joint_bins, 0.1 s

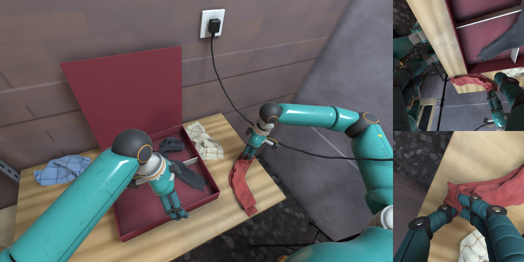R joints 113 68 -72 105 97 -87 -59, 519 -167 787, -2 5 -100, -53 85 5, 0, tips 0 -7 147, 12 6 148, -12 7 148. L joints 126 91 -70 116 128 -85 -141, 425 189 932, -12 -36 -93, 95 -30 0, 110, tips 0 64 146, 12 -63 147, -12 -63 147. Torso joints 300. Base. Camera 224 278 1447, 56 -34 -75, -43 -90 8

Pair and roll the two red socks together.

130 126 127 130 125 126 132 0 128 128 128 128 128 128 128 128 128 128 128 128 128 128 128 128 222 128 128 128 128 128 128 128 128 128 128 128 128 128
